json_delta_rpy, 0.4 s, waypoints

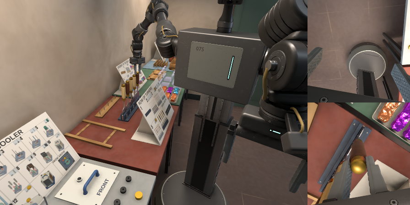R -177 -656 267, 0 0 -100, -90 44 0, 24. L 581 252 465, 0 0 -100, 0 -100 0, 110. Camera 917 219 747, -74 -48 -47, -56 83 3

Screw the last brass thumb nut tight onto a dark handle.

{"right": {"position": {"x": -0.2, "y": -0.1, "z": -0.1}, "rotation": {"roll": 0.0, "pitch": 0.0, "yaw": -0.5}, "grip": 0.35}, "left": {"position": {"x": -0.1, "y": 0.0, "z": 0.1}}}
